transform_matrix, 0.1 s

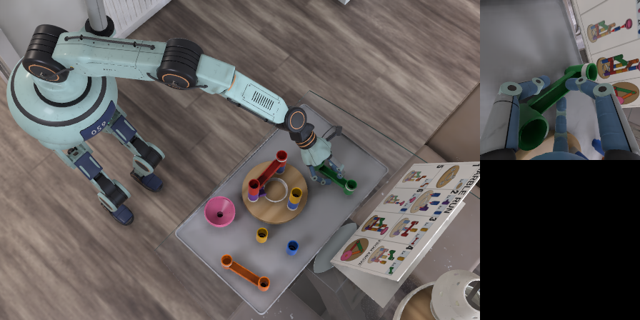R 736 305 805, 70 6 -71, 43 -83 35, 32, tips 0 -26 147, 16 9 144, -22 15 147. Camera 863 -337 2277, -24 31 -92, 79 61 1
matrix: 0.568 0.429 0.702 0.736 0.553 -0.831 0.061 0.305 0.610 0.353 -0.709 0.805; gripper: 0.032; thumb: 0.000 -0.026 0.147; index: 0.016 0.009 0.144; middle: -0.022 0.015 0.147

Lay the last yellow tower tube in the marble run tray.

matrix: 0.568 0.430 0.702 0.736 0.553 -0.831 0.061 0.305 0.610 0.353 -0.709 0.805; gripper: 0.059; thumb: 0.000 -0.038 0.146; index: 0.031 0.018 0.146; middle: -0.033 0.019 0.146
